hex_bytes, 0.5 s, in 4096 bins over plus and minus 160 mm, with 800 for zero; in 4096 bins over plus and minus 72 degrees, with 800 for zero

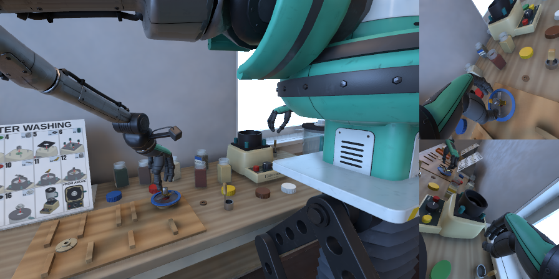R 305 193 942, -26 96 2, -96 -26 6, 10, tips 15 35 124, 21 59 125, 4 60 125, -12 60 122, -27 62 109. L -146 265 570, 0 100 0, -23 0 -97, 41, tips 15 -18 125, 24 -73 126, 6 -75 125, -10 -40 67, -21 -39 60. Base. Camera 343, -1 24 97, 100 3 0

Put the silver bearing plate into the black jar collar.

800800800800800800E5E800800800800800800800800800800800800800800800800800800800800800C767FF7AF7FA8008347FB8008457FB8007F37F6800800800800800800
